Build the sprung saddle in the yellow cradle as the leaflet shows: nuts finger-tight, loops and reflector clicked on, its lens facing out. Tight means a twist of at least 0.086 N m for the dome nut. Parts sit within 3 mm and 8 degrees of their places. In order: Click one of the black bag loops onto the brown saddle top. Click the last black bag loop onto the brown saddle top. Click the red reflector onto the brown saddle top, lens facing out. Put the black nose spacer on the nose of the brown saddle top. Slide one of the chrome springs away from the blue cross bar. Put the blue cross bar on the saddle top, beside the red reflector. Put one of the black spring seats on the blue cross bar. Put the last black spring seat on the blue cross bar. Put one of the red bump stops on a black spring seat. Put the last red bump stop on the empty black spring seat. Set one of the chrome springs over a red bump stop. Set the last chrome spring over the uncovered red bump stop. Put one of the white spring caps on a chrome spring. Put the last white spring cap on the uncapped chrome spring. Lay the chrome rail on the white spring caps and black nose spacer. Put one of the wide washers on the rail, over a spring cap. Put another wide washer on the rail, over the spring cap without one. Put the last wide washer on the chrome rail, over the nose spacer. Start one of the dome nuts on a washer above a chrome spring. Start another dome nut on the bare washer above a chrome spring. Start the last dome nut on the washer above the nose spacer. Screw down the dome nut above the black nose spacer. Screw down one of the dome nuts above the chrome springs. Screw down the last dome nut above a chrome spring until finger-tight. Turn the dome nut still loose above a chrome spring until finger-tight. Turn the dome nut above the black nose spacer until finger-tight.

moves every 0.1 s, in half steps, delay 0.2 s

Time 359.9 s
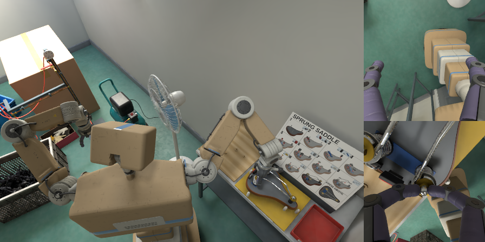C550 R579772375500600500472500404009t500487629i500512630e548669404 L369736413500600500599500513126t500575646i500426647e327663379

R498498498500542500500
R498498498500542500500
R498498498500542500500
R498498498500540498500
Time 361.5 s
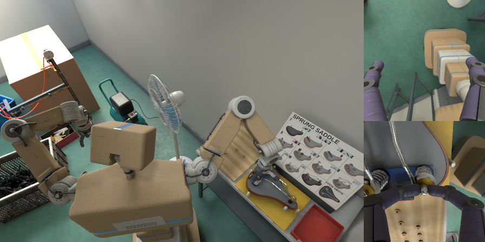C550 R579772375500600499416500445009t500487629i500512630e547667403 L369736413500600500599500513126t500575646i500426647e327663379

hold
R500498498502514500500
R500498498502528500500
R498498496500534500500
R498498498500532500500
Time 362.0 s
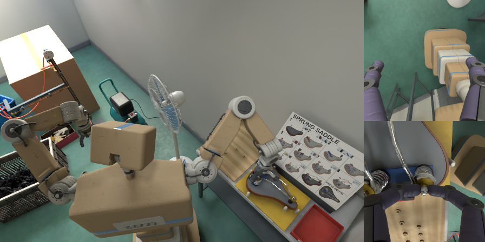C550 R579772375500600500414500448009t500487629i500512630e548667402 L368736413500600500599500513126t500575646i500426647e327663379

R498498498500522500500
hold
hold
hold
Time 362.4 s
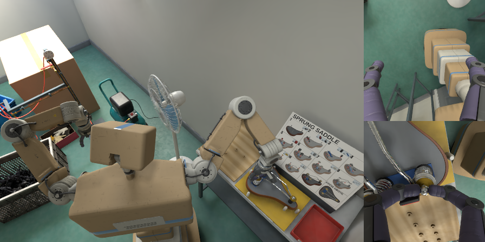C550 R579772375500600500406500467009t500487630i500512630e548667402 L369736413500600500599500513126t500575646i500426647e327663379

hold
hold
R500498498500512500500
R500498498500526500500
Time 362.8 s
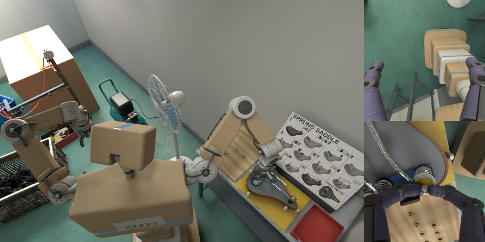C550 R579772375500600500405500468009t500487630i500512630e548667402 L369736413500600500599500513126t500575646i500426647e327663379

R498498496500530498500
R498498496500528498500
R500498498500520500500
hold
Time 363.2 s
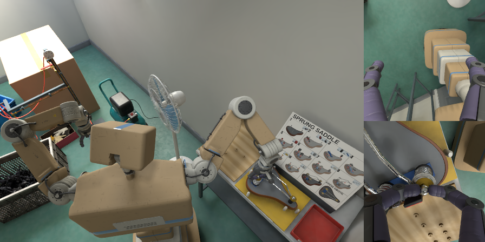C550 R579772375500600500402500479009t500487630i500513631e548666402 L368736413500600500599500513126t500575646i500426647e327663379

hold
hold
hold
hold
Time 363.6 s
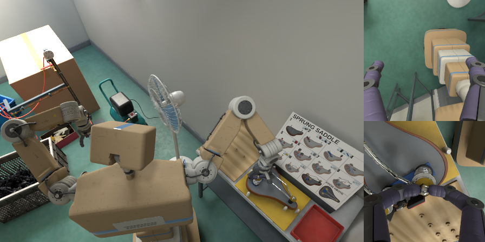C550 R579772375500600500401500489009t500487630i500512631e548666402 L368736413500600500599500513126t500575646i500426647e327663379

hold
R498498496
hold
Rt500510494i500483490
Rt500503498i500495497
Rt500499500i500501500
Rt500496500i500503500
Rt500495500i500505500
hold
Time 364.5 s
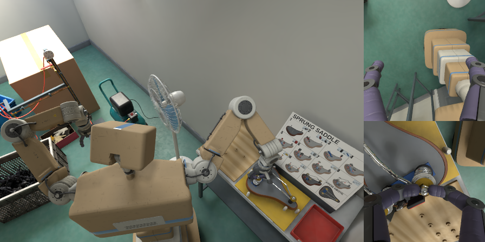C550 R579772375500600500401500489011t500485630i500513631e548666402 L369736413500600500599500513126t500575646i500426647e327663379

hold
hold
R500494498
R500478500
R502462502500494500500
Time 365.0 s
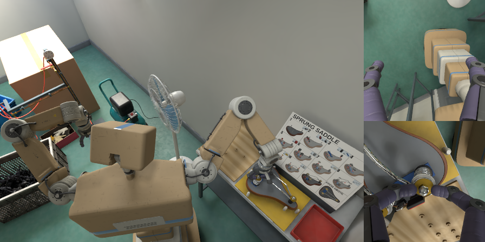C550 R579772375500600500401500490019t500481630i500517630e548666402 L369736413500600500599500513126t500575646i500426647e327663379

R513450511500480500500
R528450524500462500500
R547456539500440500500
R557466546500426500500t500501500
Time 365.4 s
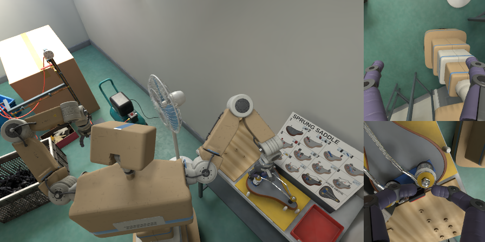C550 R580766376500600500401500483020t500481630i500517630e544663402 L368736413500600500599500513126t500575646i500426647e327663379

R557476546500426500500
R549486539502436500500
R532508528502456500500
R519524517502472500500
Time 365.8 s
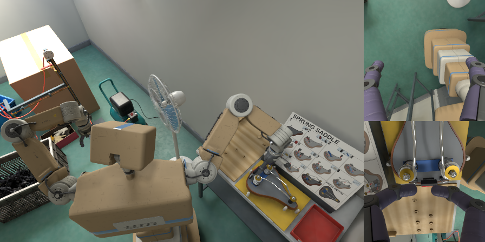C550 R590759384500600499417500444019t500482630i500517630e545663401 L368736413500600500599500513126t500575646i500426647e327663379

R509528507502486498500
R502520500
R498508496
R498500496
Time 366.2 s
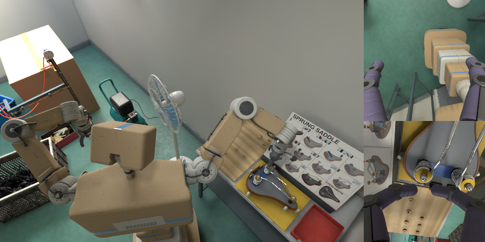C550 R597763390500600500438499422019t500482630i500517630e549667402 L369736413500600500599500513126t500575646i500426647e327663379

hold
hold
R500508498500506500500
R500520500500510500500
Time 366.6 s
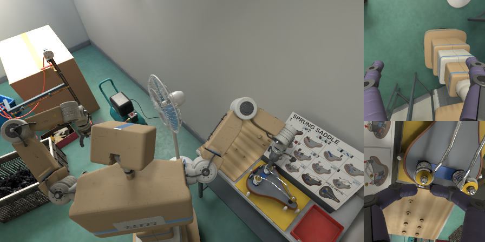C550 R597764390500600500438500422019t500482630i500517630e549668402 L368736413500600500599500513126t500575646i500426647e327663379

R498526500500508500500
R498524498
R498520496
R498514498e506506498
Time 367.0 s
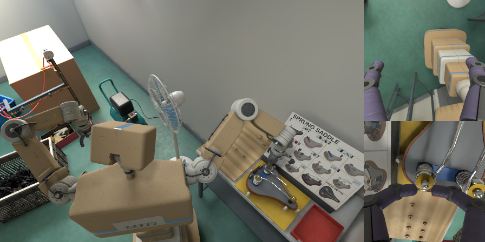C550 R597769390500600500434500425019t500482630i500517630e551670402 L369736413500600500599500513126t500575646i500426647e327663379

R498506498
hold
hold
R498498498t500504500i500495500
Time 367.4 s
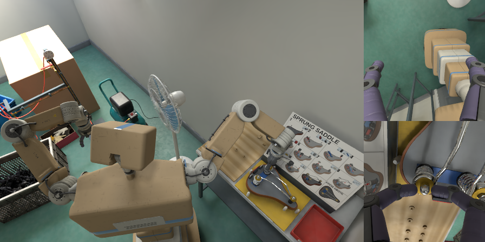C550 R597772390500600500434500425019t500482630i500517630e552672402 L368736413500600500599500513126t500575646i500426647e327663379

hold
Rt500504500
Rt500503500i500501500
Rt500501499i500496498
Rt500506496i500487493
Rt500510493i500479487
Rt500512492i500479486
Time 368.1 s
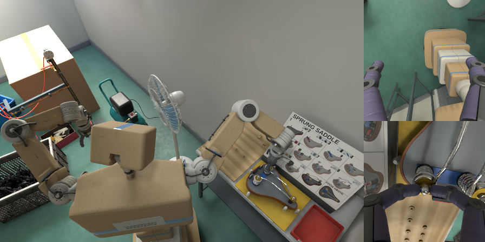C550 R597772390500600500434500425011t500486630i500514630e552672402 L369736413500600500599500513126t500575646i500426647e327663379

Rt500513492i500478486
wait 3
R500498498500536500500
R500498498500572500500
R500498498500588500500
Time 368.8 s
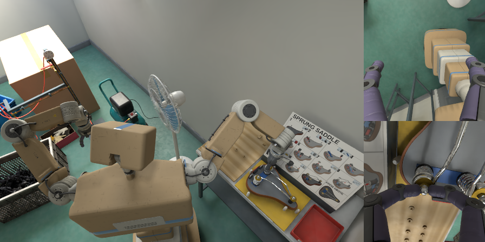C550 R597772390500600500434500425009t500487629i500512630e552672402 L368736413500600500599500513126t500575646i500426647e327663379

R500498498500590500500
R498496498500590500500
R498496498500590500500
R498498498500588500500
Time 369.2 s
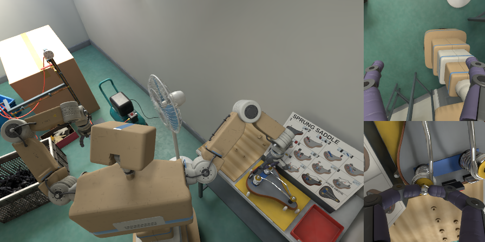C550 R597772390500600500404500473009t500487629i500512630e553669399 L368736413500600500599500513126t500575646i500426647e327663379

R498498498500588498500
R498498498500588498500e505484480
R498498498500582500500
R498496498500554500500
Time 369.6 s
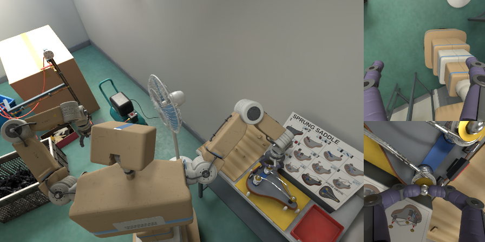C550 R597772390500600500408500538008t500487629i500512630e553666396 L369736413500600500599500513126t500575646i500426647e327663379

hold
hold
hold
hold
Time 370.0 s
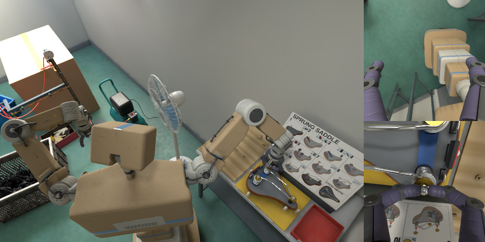C550 R597772390500600500430500571008t500487629i500512630e554664393 L369736413500600500599500513126t500575646i500426647e327663379

Rt500510494i500483490
Rt500504498i500494497
Rt500499500i500501500
Rt500497500i500503500
Rt500495500i500505500
hold
R500498496t500498500
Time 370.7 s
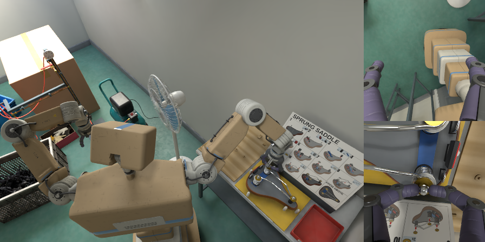C550 R597772390500600500429500571013t500484630i500514630e554664393 L368736413500600500599500513126t500575646i500426647e327663379

hold
R500498498500494500500
R498498498500462500500
R498496498502428500500
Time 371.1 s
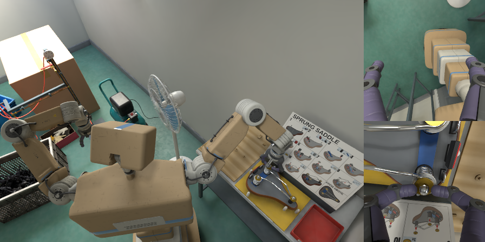C550 R597772390500600500429500571019t500482629i500517630e554664393 L368736413500600500599500513126t500575646i500426647e327663379

R498496498502410500500i500501501
R498498498500406500500
R500498496500408500500
R500498496500408500500
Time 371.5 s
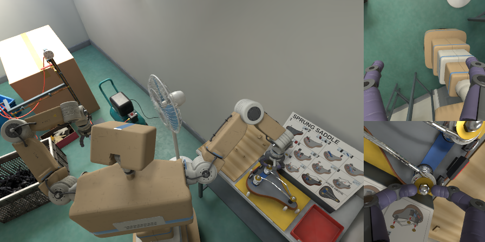C550 R597772390500600500403500526019t500482629i500517630e553666396 L369736413500600500599500513126t500575646i500426647e327663379

R498498498500408500500
R498498498500408500500
R498496496500408500500e499514512
R498496496502406500500
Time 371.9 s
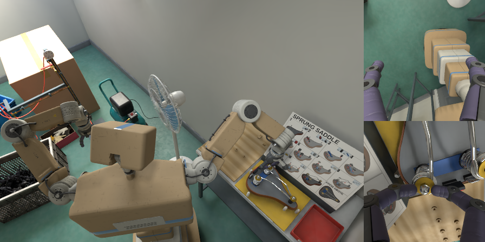C550 R597772390500600500409500459019t500482630i500517630e552670400 L369736413500600500599500513126t500575646i500426647e327663379

R498498498502406500500
R498498498500412500500
R500498498500444500500i500501500
hold
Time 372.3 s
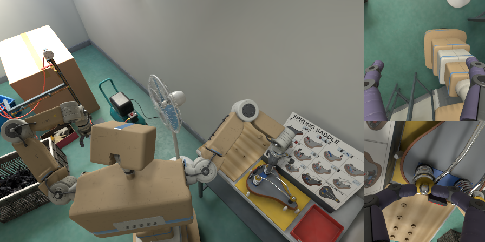C550 R597772390500600500448500414019t500482630i500517630e552673403 L369736413500600500599500513126t500575646i500426647e327663379

hold
Rt500505501i500496501
R498496498500500500500
R498496498500506500500i500496500
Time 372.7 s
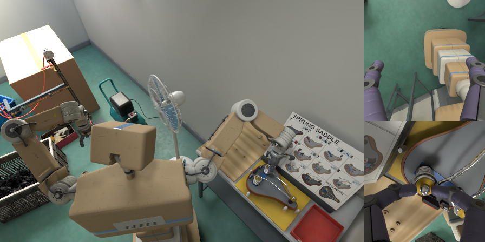C550 R597772390500600500471500404019t500482629i500517630e552675404 L369736413500600500599500513126t500575646i500426647e327663379

R498498498500534500500t500503500i500495500
R498498498500564500500t500501499i500496498
R498498498500576500500t500506496i500487493
R498498498500582500500t500511492i500480487
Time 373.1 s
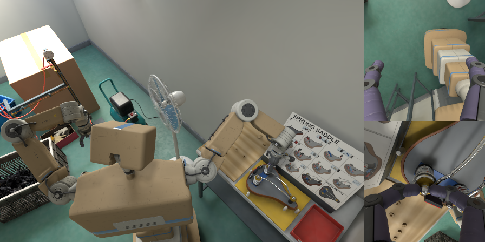C550 R597772390500600500461500408011t500486630i500514631e552674404 L368736413500600500599500513126t500575646i500426647e327663379

R498498498500582500500t500513491i500478485
R498498498500578500500t500514491i500477485e503482484
R498498498500568498500
R498498498500556498500
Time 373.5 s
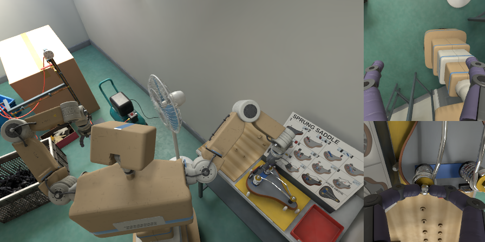C550 R597772390499600500413500450010t500487630i500514630e552671401 L369736413500600500599500513126t500575646i500426647e327663379

R498498498500550500500
R498498498500548500500
R498498498500548500500
R498498498500544500500
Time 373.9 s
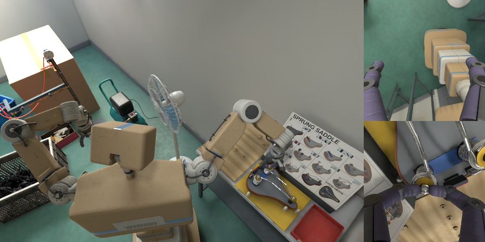C550 R597772390500600500401500489010t500487630i500513630e552668399 L368736413500600500599500513126t500575646i500426647e327663379

R498498498500528500500
hold
hold
Rt500511493i500482489
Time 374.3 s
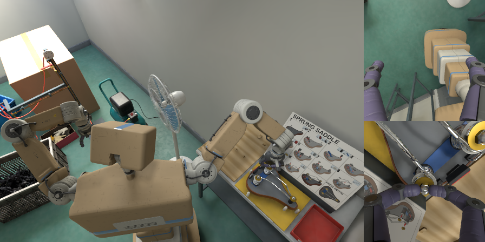C550 R597772390500600500401500514010t500487630i500513630e553667398 L369736413500600500599500513126t500575646i500426647e327663379

Rt500504498i500493497
Rt500499500i500501500
Rt500497500i500503500
Rt500496500i500504500
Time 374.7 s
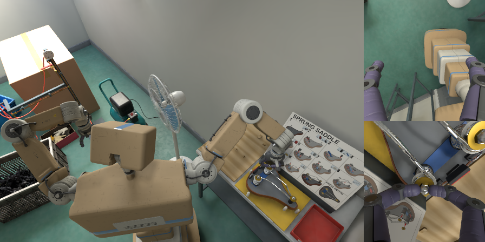C550 R597772390500600500401500514010t500486630i500513630e553667398 L369736413500600500599500513126t500575646i500426647e327663379

hold
hold
Ri500502500
R500496496500494500500t500499500
R500496496500460500500
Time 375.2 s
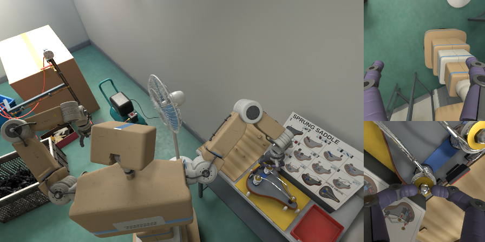C550 R597772390500600500401500514018t500482630i500517630e553667398 L369736413500600500599500513126t500575646i500426647e327663379

R498498498500422500500
R498498498502406500500
R498496498502402502500
R500496498500398500500i500500501e499516512
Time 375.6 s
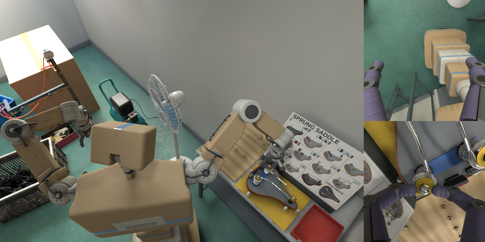C550 R597772390500600500403500477020t500482629i500518630e552669399 L369736413500600500599500513126t500575646i500426647e327663379

R498498498500398500500
R498496498500400500500
R498496496500408500500
R500498496502440500500
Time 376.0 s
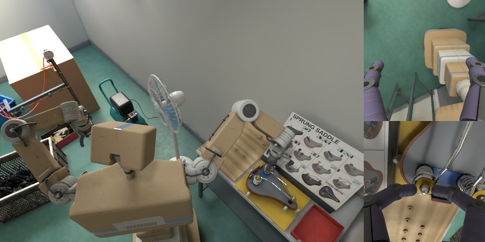C550 R597772390500600500443500418019t500481630i500518630e552672402 L368736413500600500599500513126t500575646i500426647e327663379

hold
hold
R498498498t500505500i500495500
hold
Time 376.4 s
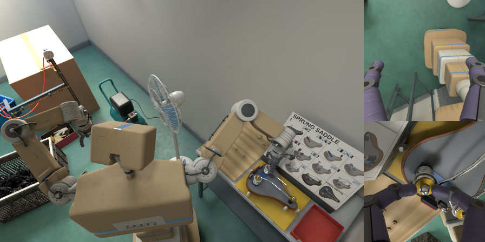C550 R597772390500600500476500403020t500481630i500518630e552675404 L368736413500600500599500513126t500575646i500426647e327663379

R498498498500500500500i500495500
Rt500503500i500500501
Rt500500499i500496498
Rt500506496i500488493
R498498498500502500500t500511492i500480487
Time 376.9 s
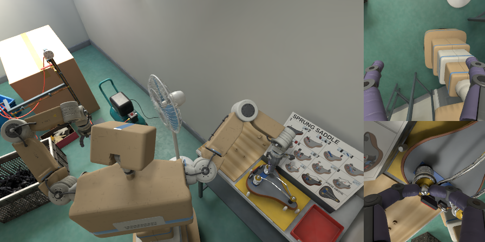C550 R597772390500600500475500403012t500486630i500514630e552675404 L369736413500600500599500513126t500575646i500426647e327663379

R498496498500516500500t500512492i500479486
R498496498500530500500t500513492i500478486
R498496498500538500500
R498496498500540500500
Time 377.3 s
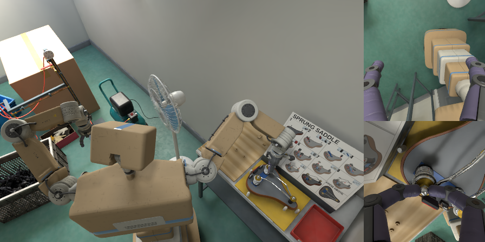C550 R597772390500600500471500404009t500487629i500512629e552675404 L369736413500600500599500513126t500575646i500426647e327663379

R498496500500538500500
R498496500500536500500
R498496500500522500500
hold
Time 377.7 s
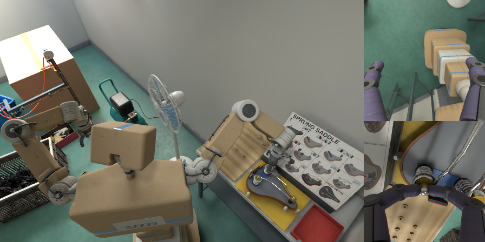C550 R597772390500600500443499418009t500487629i500512630e552673403 L369736413500600500599500513126t500575646i500426647e327663379

hold
hold
R498496498502514498500
R498496498502528498500
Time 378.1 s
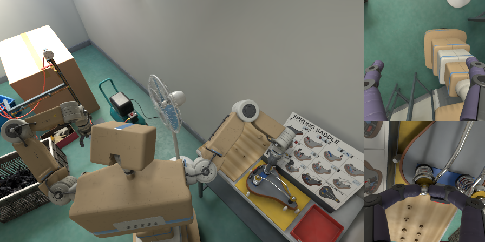C550 R597772390499600500438499422008t500487629i500512630e552673403 L369736413500600500599500513126t500575646i500426647e327663379

R498496498500532500500
R498496498500532500500
R498498498500520500500
hold
